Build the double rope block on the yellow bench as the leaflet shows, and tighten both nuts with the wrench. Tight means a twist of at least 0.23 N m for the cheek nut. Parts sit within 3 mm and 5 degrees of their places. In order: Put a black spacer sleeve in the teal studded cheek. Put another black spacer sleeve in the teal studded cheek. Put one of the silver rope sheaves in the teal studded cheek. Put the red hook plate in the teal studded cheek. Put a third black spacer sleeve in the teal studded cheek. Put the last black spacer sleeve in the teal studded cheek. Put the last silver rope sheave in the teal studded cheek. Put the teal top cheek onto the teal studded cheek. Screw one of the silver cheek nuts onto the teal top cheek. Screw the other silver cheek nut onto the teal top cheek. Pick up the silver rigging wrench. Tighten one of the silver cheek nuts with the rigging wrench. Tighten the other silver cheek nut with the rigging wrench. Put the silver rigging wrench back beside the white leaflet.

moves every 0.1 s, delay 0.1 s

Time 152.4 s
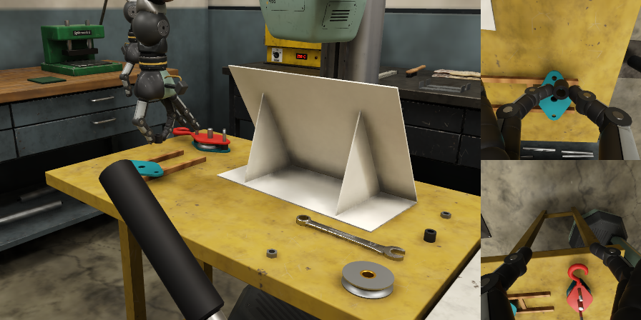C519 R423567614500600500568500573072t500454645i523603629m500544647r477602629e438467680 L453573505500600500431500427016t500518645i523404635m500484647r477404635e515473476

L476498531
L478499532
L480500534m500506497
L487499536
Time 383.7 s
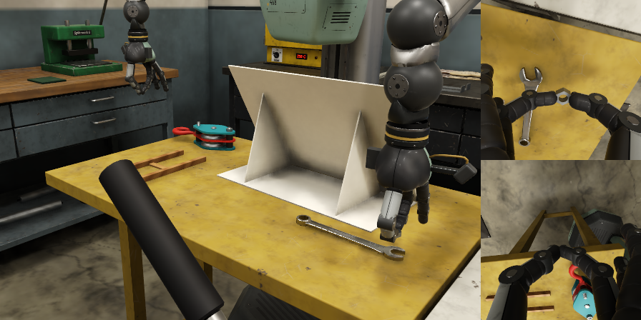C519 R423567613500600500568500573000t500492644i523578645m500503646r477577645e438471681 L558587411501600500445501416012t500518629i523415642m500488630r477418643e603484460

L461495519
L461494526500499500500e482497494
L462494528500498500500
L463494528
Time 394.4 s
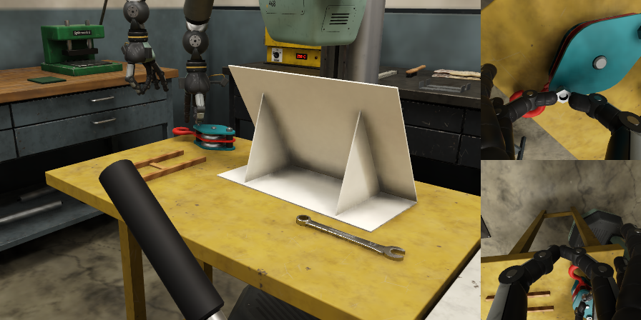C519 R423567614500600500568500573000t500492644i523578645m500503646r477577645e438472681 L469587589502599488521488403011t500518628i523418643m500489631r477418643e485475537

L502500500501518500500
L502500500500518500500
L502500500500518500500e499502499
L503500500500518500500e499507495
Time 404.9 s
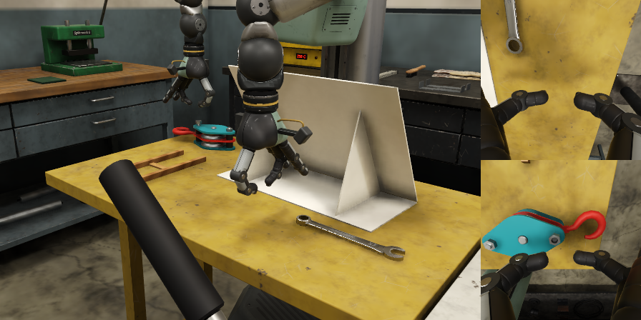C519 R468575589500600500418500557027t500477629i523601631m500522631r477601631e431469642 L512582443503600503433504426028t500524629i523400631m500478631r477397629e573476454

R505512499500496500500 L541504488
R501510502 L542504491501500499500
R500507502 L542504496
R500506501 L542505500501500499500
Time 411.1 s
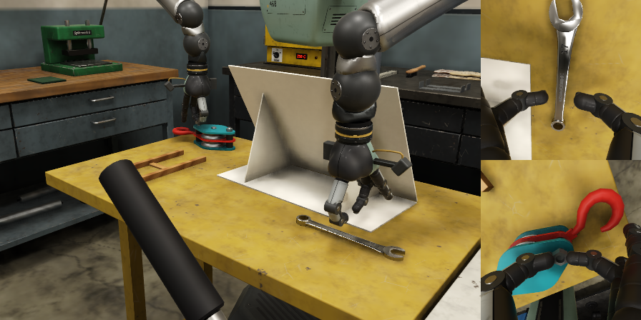C519 R469588588500600500467500594012t500483629i523581644m500513630r477579645e430483640 L549592437505600506433508426028t500524629i523400631m500478631r477397629e604485460

R501499501499524500500
R501499500499524500500
R501500500500525500500
R501500501500525500500
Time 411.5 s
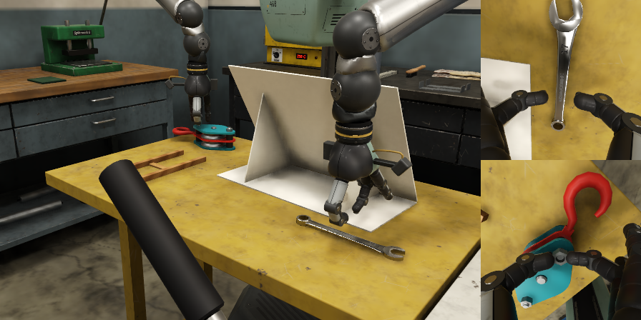C519 R470588588500600499504501600012t500484629i523581644m500513631r477578645e430484641 L549592437505600506433508426028t500524629i523400631m500478631r477397629e604486460

R501499500500524500500
R501499500500524500500e500499498
R500499500500524500500
R500499500500524500500
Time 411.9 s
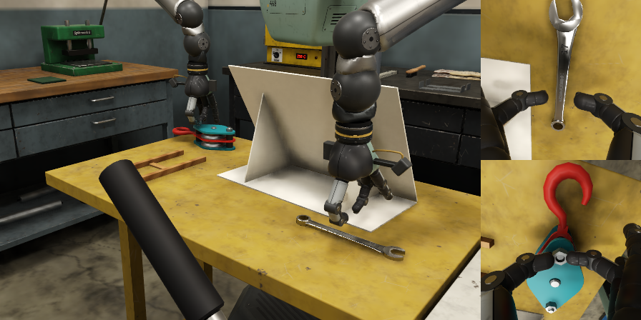C519 R470588588500600499541501591012t500484629i523581644m500513631r477578645e430485641 L549592437505600506433508426028t500524629i523400631m500478631r477397629e604485460

R500499500500524500500
R500499500500525500500
R500499500500525500500
R500499500500525500500
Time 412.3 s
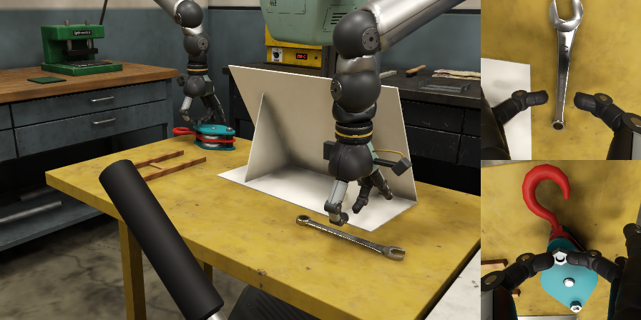C519 R470588588500600500571500570012t500484629i523581644m500513631r477578645e430486642 L549592437505600506433508426028t500524629i523400631m500478631r477397629e603485460

R500499501500524500500
R500499501500523501500e500494495
R500500500500519501500e500487493
R500499500500513500500 Le497501499
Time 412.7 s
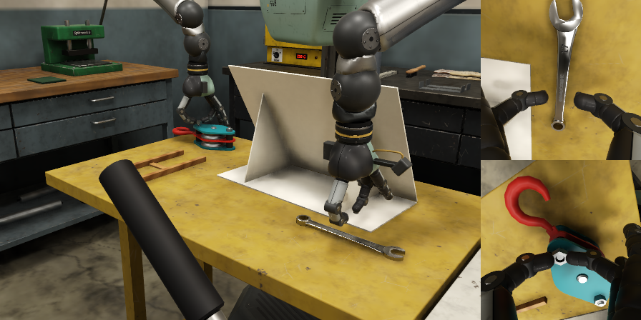C519 R470588588499600500591501540012t500483629i523581644m500513631r477578645e430486641 L549592437505600506433508426028t500524629i523400631m500478631r477397629e604485460

R500500501500507500500e499497499
Ri500499500m500491495r500499500 Le500505500
R499500501500500500500
Ri500499500
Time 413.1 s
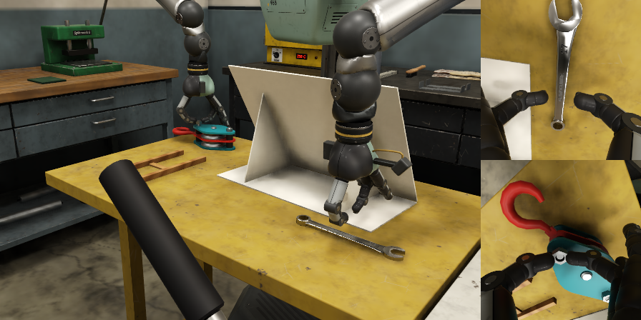C519 R470588588499600500595501532011t500484628i523580644m500513630r477579645e430484640 L549592437505600506433508426028t500524629i523400631m500478631r477397629e603485460

Rt500502499i500499500m500493497
Rt500501500i500500501m500498499r500500501
Rt500499500i500501500m500501500r500501500
Rr500499500
R500500501t500498500r500500499
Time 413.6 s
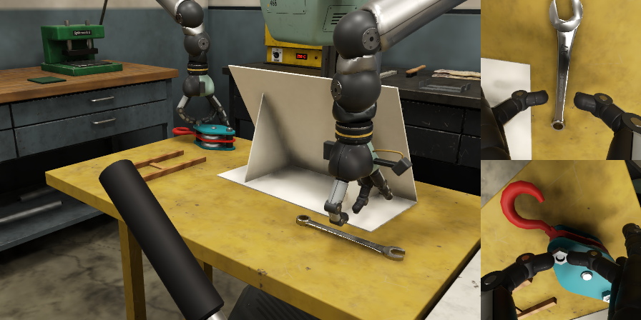C519 R470587588499600500595501532013t500484628i523580645m500514631r477580645e430484641 L549592437505600506433508426028t500524629i523400631m500478631r477397629e604485460

Rm500500499r500499500
Rt500496500m500502499
Rt500493500i500507496m500508499r500507497
Rt500495501i500513492m500508500r500511494
Ri500517489m500506501r500518489
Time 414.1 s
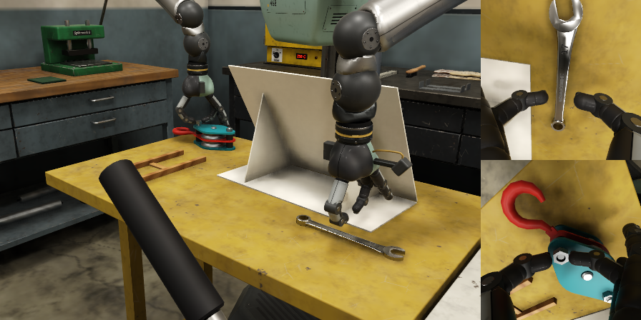C519 R470588588499600500595501532019t500480628i523581644m500517630r477581643e430484640 L549592437505600506433508426028t500524629i523400631m500478631r477397629e604485460

Ri500513491m500502501
Ri500511492r500511491
R501499502500498500500i500507494m500499500r500506495
R501499502500489500500
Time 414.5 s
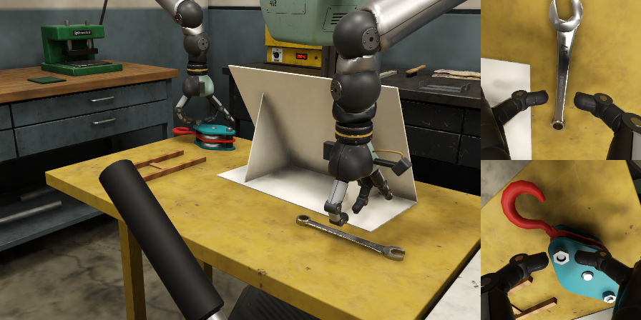C519 R470588588499600500595501532028t500477629i523598633m500523631r477599633e430484640 L549592437505600506433508426028t500524629i523400631m500478631r477397629e604485460

R500500501500478500500r500504496
R500500501500464500500i500504496
R500499501500453500500i500504496e500492497
R501499501499450500500i500504496r500502498
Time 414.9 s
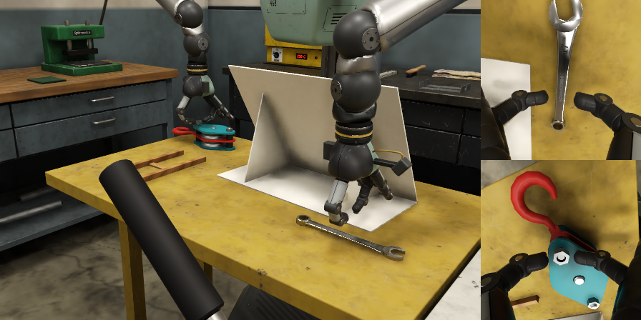C519 R470588588500600500579500561028t500477629i523598633m500522631r477600631e430484640 L549592437505600506433508426028t500524629i523400631m500478631r477397629e604485460

R501500501499449500500i500504496r500502498
R500500502500448501500i500504496e501492494
R500499501500449501500i500504496 Le497500499
R500498501500449500500
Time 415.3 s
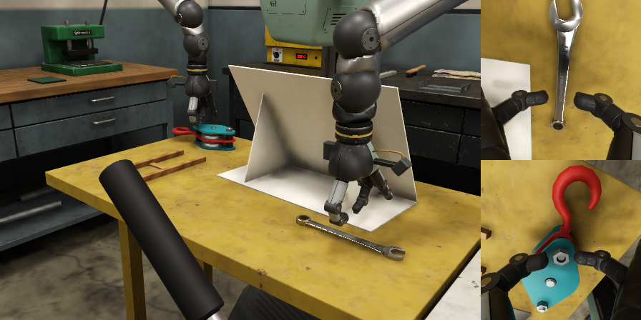C519 R470588588499600499513501599028t500477629i523598633m500522631r477598633e430480638 L549592437505600506433508426028t500524629i523400631m500478631r477397629e604486460

R501499501500449500500r500503498
R501501502500449500500
R500499501500448500500i500504496r500504496
R500499501500449500500r500503497
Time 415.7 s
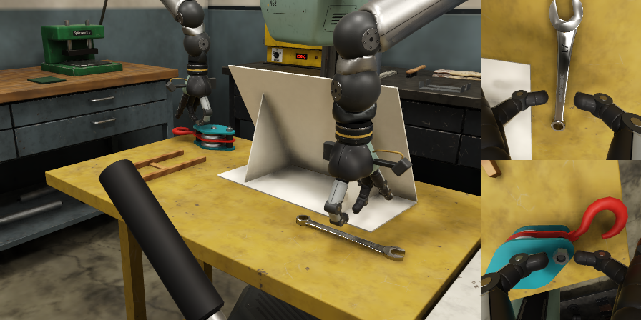C519 R469588588500600499439500579028t500477629i523598633m500522631r477599632e430477637 L549592437506600506433508426028t500524629i523400631m500478631r477397629e604485460

R501499502500448500500e501491495
R501499502500448500500i500506494
R500500501500451500500
R500500501500460500500
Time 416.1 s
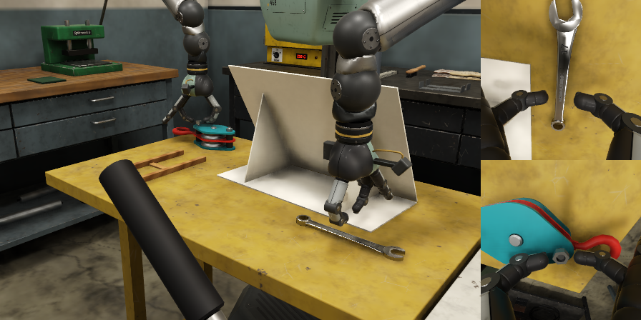C519 R469587588500600500401500512028t500477629i523598633m500522631r477602629e431474635 L549592437505600506433508426028t500524629i523400631m500478631r477397629e603485460

R501499501499471500500i500504496
R501499502499484500500
hold
hold
